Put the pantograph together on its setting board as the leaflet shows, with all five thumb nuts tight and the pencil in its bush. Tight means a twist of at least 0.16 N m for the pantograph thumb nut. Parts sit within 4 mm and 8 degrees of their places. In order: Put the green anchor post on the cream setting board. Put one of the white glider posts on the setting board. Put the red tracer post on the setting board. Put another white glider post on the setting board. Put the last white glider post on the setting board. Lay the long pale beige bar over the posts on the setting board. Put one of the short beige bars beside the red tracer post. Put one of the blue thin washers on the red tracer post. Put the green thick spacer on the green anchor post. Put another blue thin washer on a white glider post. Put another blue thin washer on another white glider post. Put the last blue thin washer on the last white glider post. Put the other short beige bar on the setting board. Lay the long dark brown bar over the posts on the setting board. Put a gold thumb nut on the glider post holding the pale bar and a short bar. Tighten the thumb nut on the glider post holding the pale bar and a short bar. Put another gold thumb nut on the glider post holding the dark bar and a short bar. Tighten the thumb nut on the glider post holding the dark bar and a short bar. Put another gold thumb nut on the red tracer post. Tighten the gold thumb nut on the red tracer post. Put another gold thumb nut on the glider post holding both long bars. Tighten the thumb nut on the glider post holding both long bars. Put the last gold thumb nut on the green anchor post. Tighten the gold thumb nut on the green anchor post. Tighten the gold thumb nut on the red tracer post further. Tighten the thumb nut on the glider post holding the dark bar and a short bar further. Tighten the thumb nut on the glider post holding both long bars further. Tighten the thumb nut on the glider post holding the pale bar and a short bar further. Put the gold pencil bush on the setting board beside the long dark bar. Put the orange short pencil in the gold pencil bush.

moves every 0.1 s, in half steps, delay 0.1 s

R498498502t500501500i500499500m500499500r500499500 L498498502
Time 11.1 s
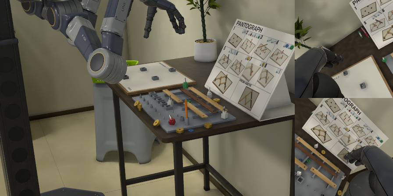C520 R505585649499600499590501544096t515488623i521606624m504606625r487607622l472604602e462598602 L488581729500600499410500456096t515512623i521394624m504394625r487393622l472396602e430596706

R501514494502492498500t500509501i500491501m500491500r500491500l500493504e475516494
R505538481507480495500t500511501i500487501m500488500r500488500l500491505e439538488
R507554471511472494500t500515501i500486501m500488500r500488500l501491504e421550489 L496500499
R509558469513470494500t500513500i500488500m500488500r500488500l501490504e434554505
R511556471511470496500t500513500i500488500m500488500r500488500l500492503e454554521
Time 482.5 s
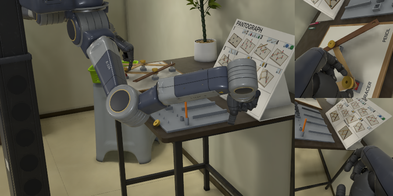C520 R549627557492595529532475591016t518525607i517568608m506543574r490540566l478539560e480609541 L465645762501600499406501534017t513475624i516432626m506456569r490458562l479460556e368573756

Lt502492499i501509499
Lt501487498i502513498
Lt498488498i502512498
hold
hold
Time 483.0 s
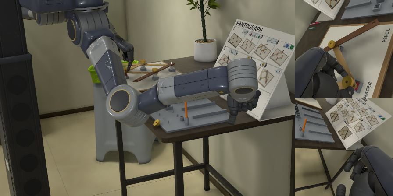C520 R549627557492595529532475591016t518525607i517568608m506543574r490540566l478539560e480609541 L465645762501600499406501534010t515471624i516436626m506456569r490458562l479460556e368573756

hold
Lt499490498
hold
hold
Li501511497
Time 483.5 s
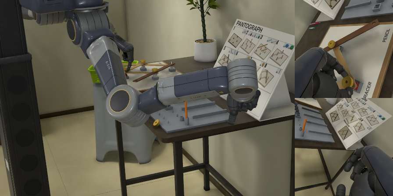C520 R549627557492595529532475591016t518525607i517568608m506543574r490540566l478539560e480609541 L465645761501600499406501534010t514471624i516436626m506456569r490458562l479460556e368573756

hold
Lt502490497i501510497
Lt501494498i500505498
Lt500501499i500498499
Lt500504500i500495500
Li500496500
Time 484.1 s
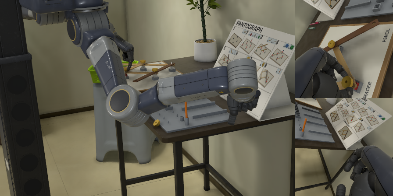C520 R549627557492595529532475591016t518525607i517568608m506543574r490540566l478539560e480609541 L465645762500600499406501534012t514472624i516435625m506456570r490458562l479460556e368573756

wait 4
Lt501500500m500500502r500500502l500501501
Li499500500l500500502
Lt501501500i499499500m500500502r500500502l500500502
L499478496502504498500t501504500i500496500m500500502r500500502l500500502
L498450489506508499500t501502500i500499500r500501501
L503444460510516500500t500501500m500500502r500501501e498458502
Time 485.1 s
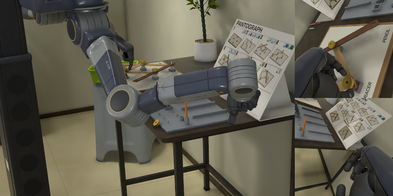C520 R549627557492595529532475591016t518525607i517568608m506543574r490540566l478539560e480609541 L465644761501600499406501534017t515475624i515431626m507456571r490458564l478460558e368573756

L512458423513522498500i500501500e509452506
Re500500500 L519478398514524499500m500501501r500501501
L519492390515526497500
L519498388515526497500e541470518
L519498390515526497500e559458523
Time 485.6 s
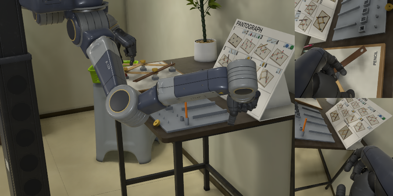C520 R549628557492595529532475591016t518525607i517568608m506543574r490540566l478539560e480609541 L468634741503599512415497553019t515477624i515430626m507457574r490460566l478460559e371563758

L517502389513526494500e571462523
L518500392514526492500
L516498391514526492500
L515500389513526494500
L517500389512526492500
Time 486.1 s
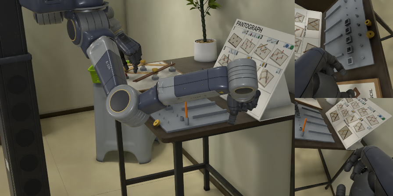C520 R549627557492595529532475591016t518525607i517568608m506543574r490540566l478539560e480609541 L473634715511597523428492569019t515477624i515430626m507457574r490460566l478460559e392555764

L518500392512526490500
L516500391512524490500e643544488
L516500391512524490500
L516500391512526490500
L516502391510526490500
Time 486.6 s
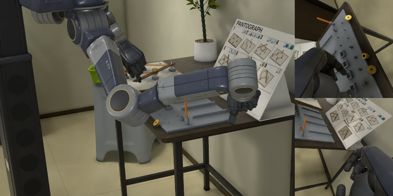C520 R549627557492595529532475591016t518525607i517568608m506543574r490540566l478539560e480609541 L479634685525592530446487583019t515477624i515430626m507457574r490460566l478460559e429566762

L516502391510526488500e629526418
L514502391510526488500e618516404
L514500391508526487500e600510401
L514502393508526487500e584506402
L513506397507526485500e566510398
